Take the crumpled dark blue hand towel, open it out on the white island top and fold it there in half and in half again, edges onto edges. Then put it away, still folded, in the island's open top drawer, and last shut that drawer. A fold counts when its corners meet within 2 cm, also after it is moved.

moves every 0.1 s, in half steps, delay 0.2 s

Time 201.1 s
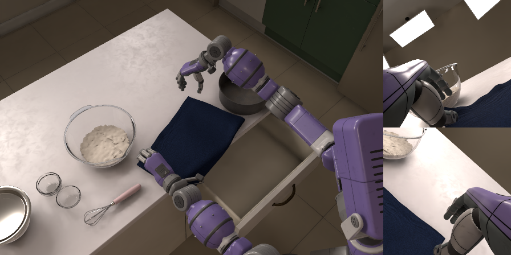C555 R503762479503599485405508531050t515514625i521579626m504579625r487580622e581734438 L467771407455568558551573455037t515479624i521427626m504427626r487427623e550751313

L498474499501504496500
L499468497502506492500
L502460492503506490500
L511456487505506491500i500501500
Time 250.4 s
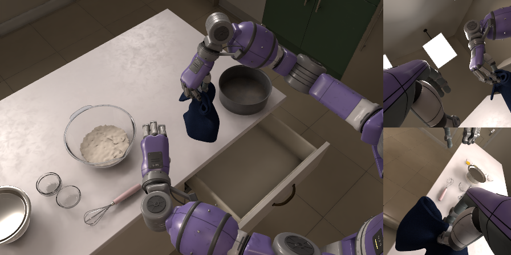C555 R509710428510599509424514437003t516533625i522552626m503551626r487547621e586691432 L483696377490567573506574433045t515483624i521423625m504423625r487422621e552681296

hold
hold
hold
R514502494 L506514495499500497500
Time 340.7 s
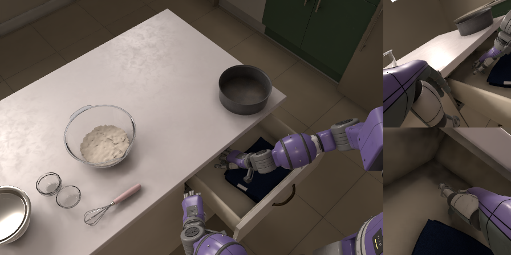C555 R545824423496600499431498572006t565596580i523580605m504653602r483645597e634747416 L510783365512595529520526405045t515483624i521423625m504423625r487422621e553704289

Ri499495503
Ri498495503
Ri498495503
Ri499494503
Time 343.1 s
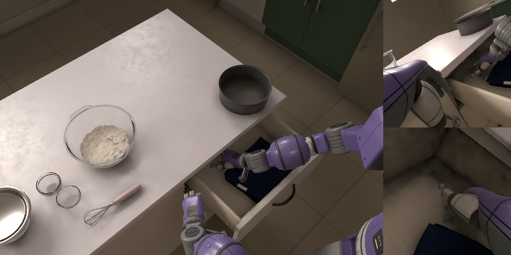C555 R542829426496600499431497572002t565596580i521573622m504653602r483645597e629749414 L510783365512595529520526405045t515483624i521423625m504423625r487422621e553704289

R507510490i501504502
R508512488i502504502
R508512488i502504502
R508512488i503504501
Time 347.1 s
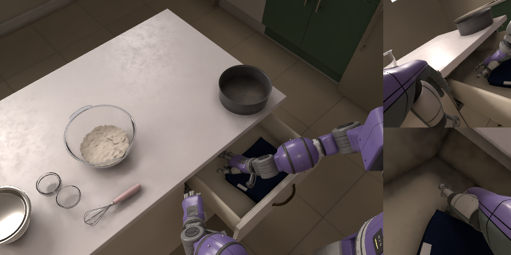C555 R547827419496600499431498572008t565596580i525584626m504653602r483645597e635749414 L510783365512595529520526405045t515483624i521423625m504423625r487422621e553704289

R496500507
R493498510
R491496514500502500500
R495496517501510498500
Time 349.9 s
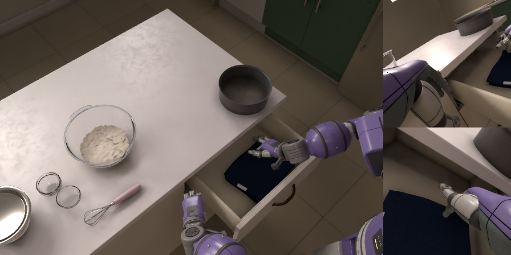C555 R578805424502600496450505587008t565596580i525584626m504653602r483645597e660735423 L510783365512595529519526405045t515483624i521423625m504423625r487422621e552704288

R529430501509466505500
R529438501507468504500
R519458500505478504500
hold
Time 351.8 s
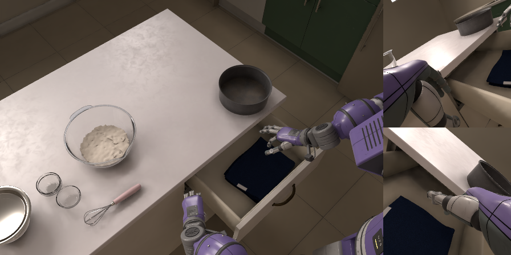C555 R587785424496600504424495564038t574564602i523594627m504640613r484639604e674710430 L510783365512595529520526405045t515483624i521423625m504423625r487422621e553704289

Rt464469500m500483504
Rt487488497r501489504
Rt493495498
Re506514487
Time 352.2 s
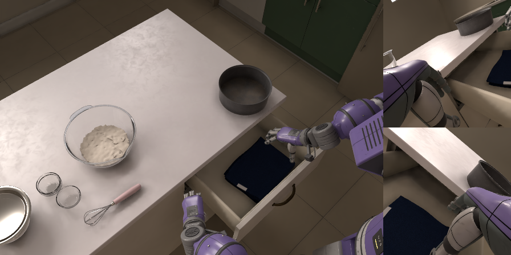C555 R587785424496600504424495564096t520491624i521606624m504608625r487610621e674710430 L510783365512595529520526405045t515483624i521423625m504423625r487422621e553704289

Re527538462
Re538560439
Re536570425
Re528572419
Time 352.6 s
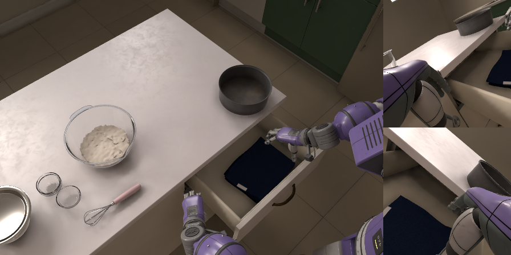C555 R587785424496600504424495565096t515488623i521606624m504607625r488607622e676714427 L510783365512595529519526405045t515483624i521423625m504423625r487422621e553704288

Re523570415
R500500500e511568413
Re503566411
Re491564409
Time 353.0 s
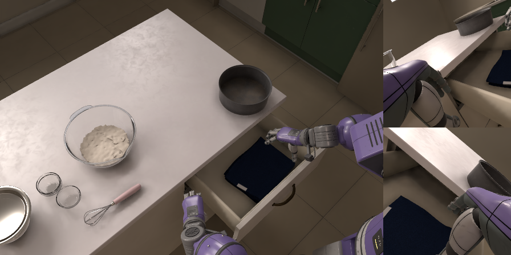C555 R587785424496600504424495564096t515488623i521606624m504607625r488607622e682728411 L510783365512595529519526405045t515483624i521423625m504423625r487422621e553704289

Re481562406
Re473558407
Re464554407
Rt500505501i500499500m500498500r500499500e459548410
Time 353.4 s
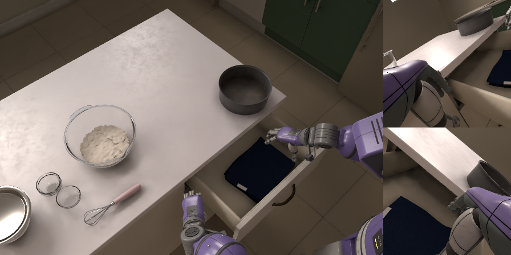C555 R586785424496600503424495565096t515488623i521606624m504607625r488607622e681741392 L510783365512595529520526405045t515483624i521423625m504423625r487422621e553704289

R526498485506498508500t500511501i500495501m500494500r500495500e513502418
R563498467515494519500t500510501i500495501e593430433
R592494456521492527500t500508501i500492501m500494501r500496500e634376435
R597490453522492530500t500507500m500494500r500496500e619358435
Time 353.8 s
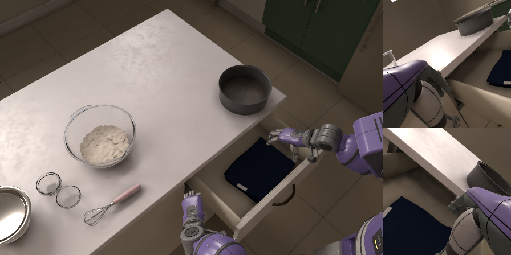C555 R590785423493600506423490564093t515495624i521602625m504603625r488604622e677749374 L510783365512595529520526405045t515483624i521423625m504423625r487422621e553704289

R595494452522492530500t500507500i500495500m500495500r500496500e586364427
R590496453522492530500i500496500m500496500r500496500e551384418
R586504454519490531500t500506500i500496500m500495500r500496500e521416412
R577516455518490529500t500507500i500496500m500495500r500496500e501452429
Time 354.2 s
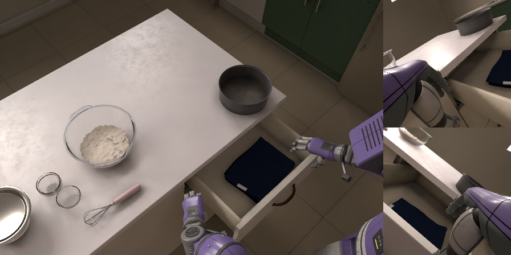C555 R608783414472594521425465556077t515504624i521595626m504596625r488599622e700723360 L510783365512595529520526405045t515483624i521423625m504423625r487422621e553704289

R558534468516494524500i500496500m500495500r500496500e494488465
R540552481510498514500t500505500i500496500m500495500r500495500e494514498
R520572490506498508500t500504500i500496500m500495500r500495500e491536520
R508584494504500508500i500496500m500495500r500495500e487552534
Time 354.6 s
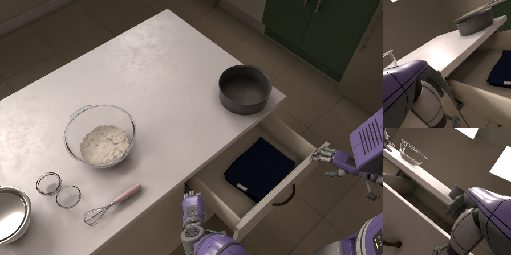C555 R622787406454583531431444546065t515511624i521590626m504591625r488594622e702711345 L510783365512595529520526406045t515483624i521423625m504423625r487422621e553704289

R503590497502500507500t500503500i500496500m500495500r500495500e482560543
R501590498503500505500t500503500i500496500m500495500r500495500e480560550
R503564499503500503500i500496500m500495500r500495500e487538542
R502528501t500503500i500496500m500495500r500495500e492518518
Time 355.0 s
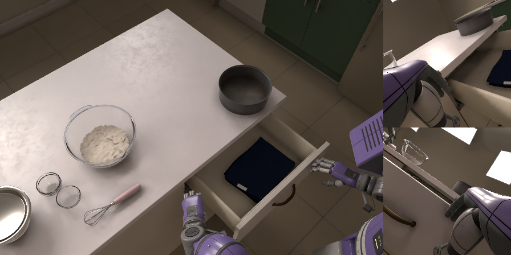C555 R624804405449579533434439544055t515514624i521585626m504585625r488588622e699721351 L510783365512595529520526405045t515483624i521423625m504423625r487422621e553704289

R500506500i500495500m500495500r500495500
Rt500503500i500495500m500495500r500495500
Rt500503500i500495500m500495500r500495500
Ri500495500m500495500r500495500
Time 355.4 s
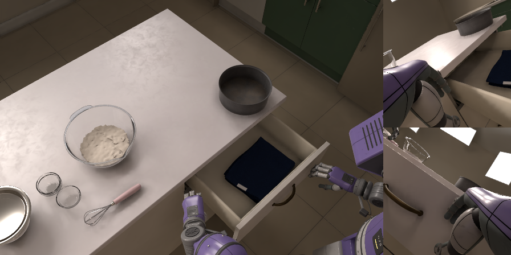C555 R624810405448578534435438543047t515517624i521580626m504578625r488581622e697727356 L510783365512595529519526405045t515483624i521423625m504423625r487422621e553704289

Rt500503500i500495500m500495500r500495500
Rt500503500i500494500m500495500r500495500
Rt500503500i500494500m500495500r500495500
Rt500503500i500494500m500495500r500495500
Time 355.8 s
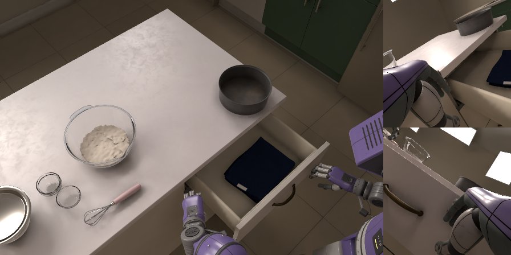C555 R624810405448579534434438543037t515520624i521574626m504572625r488575622e697727356 L510783365512595529520526405045t515483624i521423625m504423625r487422621e553704288

Rt500503500i500494500m500495500r500495500
Rt500504500i500494500m500495500r500495500
Ri500494500m500495500r500495500
R497500503t500504500i500494500m500495500r500495500
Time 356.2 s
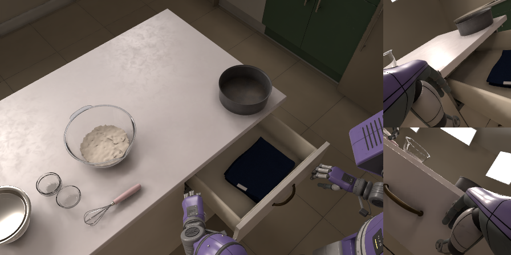C555 R624810405448579534434438543027t515524624i521566626m504566625r488569622e697727356 L510783365512595529520526405045t515483624i521423625m504423625r487422621e553704289

R487504515501500503500t500504500i500494500m500495500r500495500e497510522
R476508528503500505500t499504500i500494500m500495500r500495500e495516536
R470510535503500505500t499504500i500494500m500495500r500495500e491522543
R470508535503500503500t500504500i500494500m500495500r500495500e487524540
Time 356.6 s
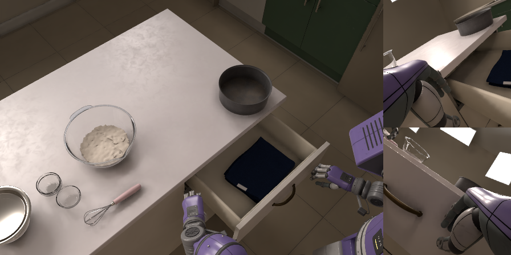C555 R622811407447578535435437543016t516528624i521559626m504560625r488563622e697727358 L510783365512595529520526405045t515483624i521423625m504423625r487422621e553704288

R470508535503500503500t500505500i500494500m500495500r500495500
R465508539505500506500t500505500m499495500r499497501
R458508546506500508500t500505500r499497501
R455508551506502508500t500505500m500498500r499498501
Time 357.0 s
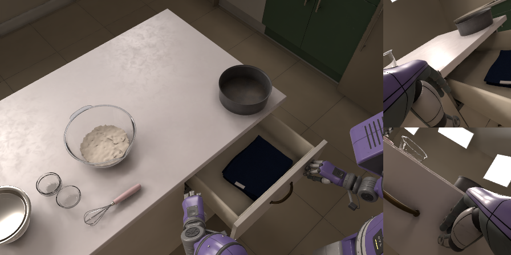C555 R616812414445575536437434541004t515533624i521552626m504553625r488554621e695732366 L510783365512595529519526405045t515483624i521423625m504423625r487422621e553704289

R453506555505504510500t500505500
R451504556505504510500t500505500
R448502559507502511500t500505500
R448502559507502511500t501507498i500495498m499500500
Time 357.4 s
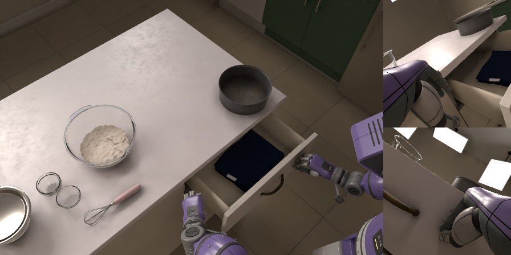C555 R607813424441570541443428539000t515539625i521551626m504549624r488549621e689739371 L510783365512595529520526405045t515483624i521423625m504423625r487422621e553704289

R448502559507504511500t500505498i500496498m500501500
R450502560507504511500t500503499i500497499m500501501
R450504560507504511500t500504499i500497499m500501501
R448504559507504511500
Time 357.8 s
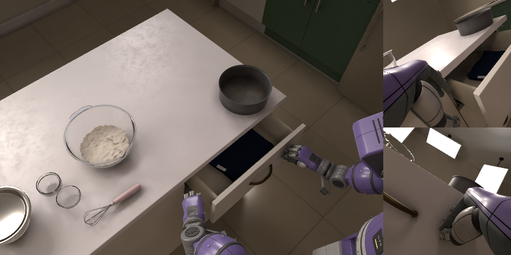C555 R597814435437563546449422536000t515540624i521551625m504548624r488549621e680746377 L510783365512595529520526405045t515483624i521423625m504423625r487422621e553704289

R448504557508504509500
R449502555508504509500
R451502556507502511500t500504499
R453502555507502511500i500498499
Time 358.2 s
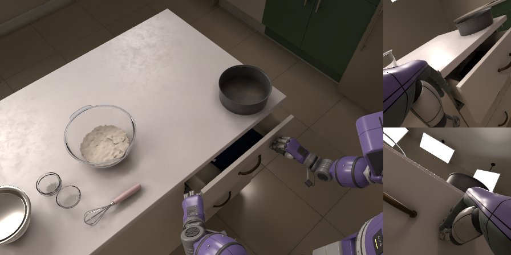C555 R587814447434555551456417533000t515540625i521551626m504548624r488549621e668753384 L510783365512595529520526405045t515483624i521423625m504423625r487422621e553704289

R457502549506502508500
R465502539505502506500
R471502531i499498499
R477500526
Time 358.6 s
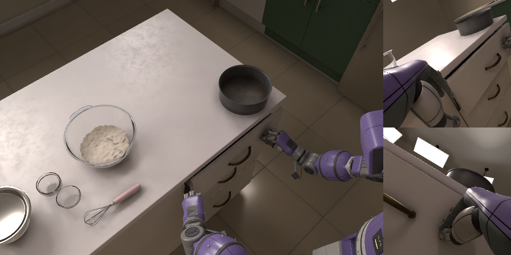C555 R578814457431548554462412529000t515540625i521550625m504548624r488549621e655756392 L510783365512595529520526405045t515483624i521423625m504423625r487422621e553704289

R480500523m500501500
R481500521t501504498i500497499
R483500520
R483500520
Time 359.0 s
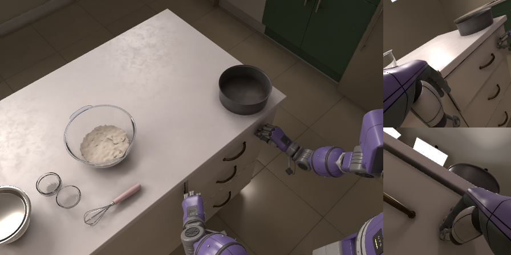C555 R574814462431547555463412529000t515540625i521551625m504548624r487550621e647757396 L510783365512595529520526405045t515483624i521423625m504423625r487422621e553704289

R484502518
R485502514
R491500510
Rr500502501
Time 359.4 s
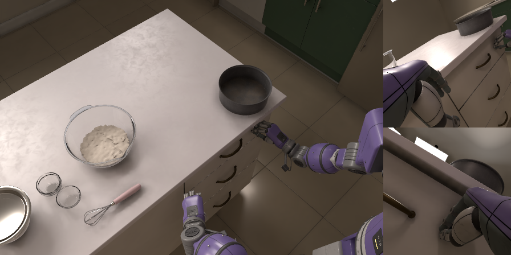C555 R571814465431547555463412529000t515540624i521550625m504548624r488549621e642757399 L510783365512595529519526405045t515483624i521423625m504423625r487422621e553704289

hold
Ri500499500
R497502503t500503499i500501500m500503502r499504502
R512500487498500499500t500491501i501513503m499515504r499510502
R528498471497500497500t500474501i502529503m499533504r498526503
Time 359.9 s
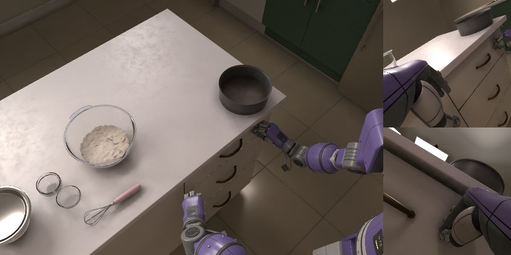C555 R571814465431547555463412529000t515539624i521549625m504547623r488548620e642757399 L510783365512595529519526405045t515483624i521423625m504423625r487422621e553704289

R545496458t500465500i500538500m500533501r499532501
R551490451495500494500t500472499i499528498r501531499
R554486450494498492500t500485499m501515498
R555480450491498489500
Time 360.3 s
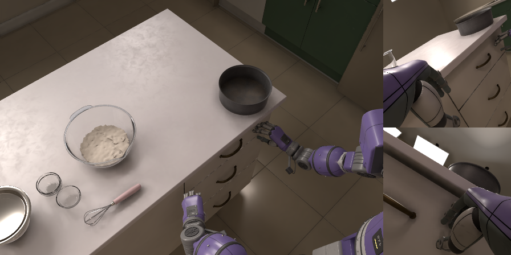C555 R575814460432549554462413530041t515519626i523574628m503575628r486571624e651757394 L510783365512595529520526405045t515483624i521423625m504423625r487422621e553704289

R558474449491496489500
R561470446491496489500i500501500
R561470446491496489500
R552474454491496489500
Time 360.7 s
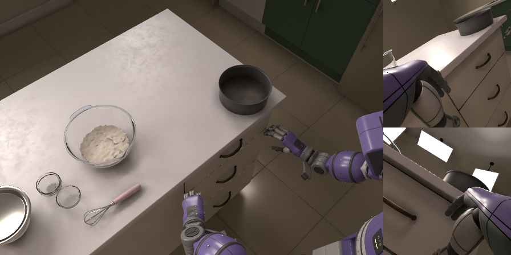C555 R587810450435557550455418535070t515504625i521589625m504589626r488590622e670752385 L510783365512595529520526405045t515483624i521423625m504423625r487422621e553704289

R532484472
hold
hold
hold
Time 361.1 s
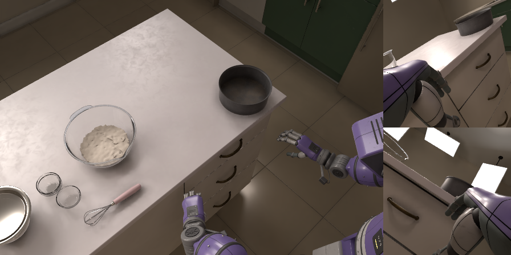C555 R598805440439565545448424538071t515504625i521589626m504590626r488590622e683744378 L510783365512595529520526405045t515483624i521423625m504423625r487422621e553704289

hold
R501500498
R499500497
hold
hold
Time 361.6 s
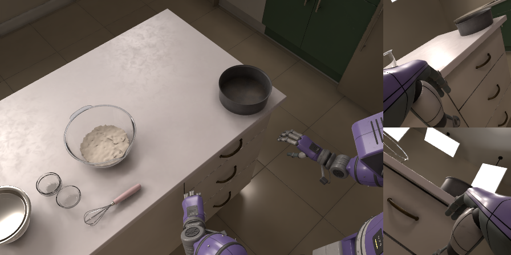C555 R598805440438564545448423538071t515504625i521589626m504590626r488590622e683744378 L510783365512595529519526405045t515483624i521423625m504423625r487422621e553704289

hold
hold
hold
hold
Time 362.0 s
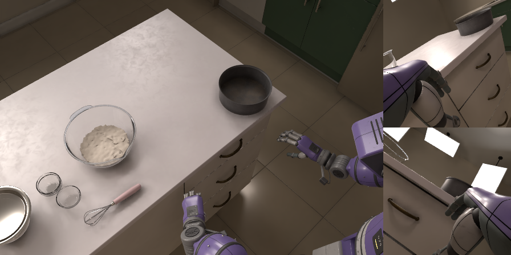C555 R597805440438564545448423538071t515504625i521589626m504590626r488590622e683744378 L510783365512595529520526405045t515483624i521423625m504423625r487422621e553704289

hold
hold
hold
hold
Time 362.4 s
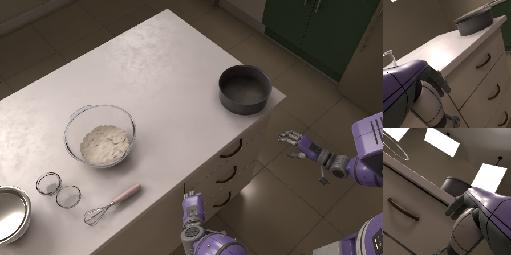C555 R597805440438564545448423538071t515504625i521589626m504590626r488590622e683744378 L510783365512595529520526405045t515483624i521423625m504423625r487422621e553704289

done
